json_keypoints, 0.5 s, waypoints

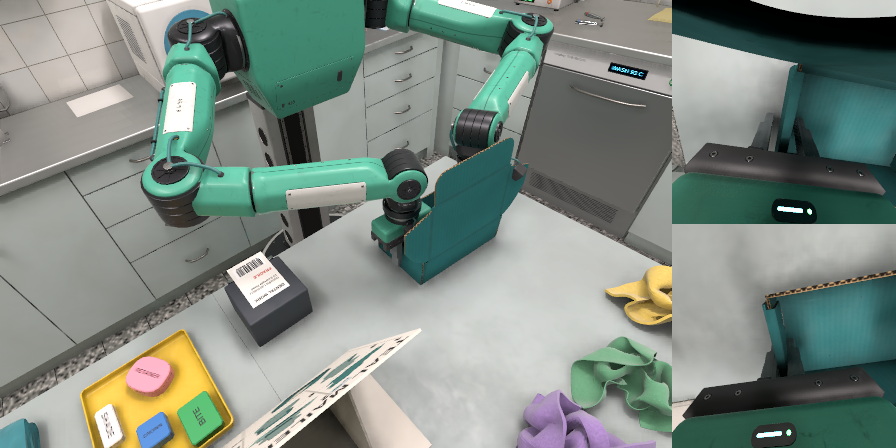R 601 -106 24, 0 0 -100, 0 100 0, 9. L 595 103 22, 9 0 -100, 0 -100 0, 31. Camera 997 -460 625, -64 35 -68, 55 83 -10
{"right": {"points": [601.0, -105.7, 144.2, 601.3, -120.4, 24.2, 601.3, -91.3, 24.1]}, "left": {"points": [584.9, 103.1, 141.5, 595.3, 78.0, 21.9, 595.5, 128.9, 22.1]}}

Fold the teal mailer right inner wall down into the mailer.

{"right": {"points": [600.8, -106.6, 178.8, 600.3, -131.1, 58.9, 600.6, -82.6, 58.8]}, "left": {"points": [582.8, 103.4, 174.1, 593.3, 77.8, 54.5, 593.5, 129.8, 54.7]}}
